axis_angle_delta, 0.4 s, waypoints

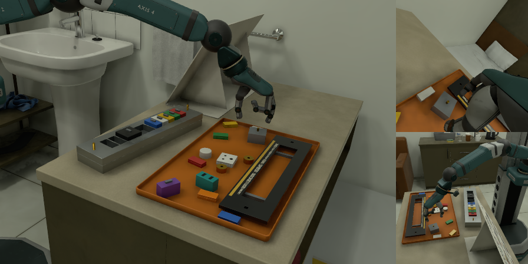R 405 -704 80, 11 4 -99, 27 -96 -1, 40, tips 15 9 124, 15 84 126, 7 44 75. Base. Camera -516 -1007 475, 81 41 -43, 47 -88 6

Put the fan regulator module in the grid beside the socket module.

position: 1.5 -1.1 -1.0; rotation: -0.51 -0.84 0.18 0.7; gripper: 4.0; thumb: 0.0 -0.1 0.0; index: 0.0 0.0 0.0; middle: 0.0 0.0 0.0
base: 0.0 0.0 0.0
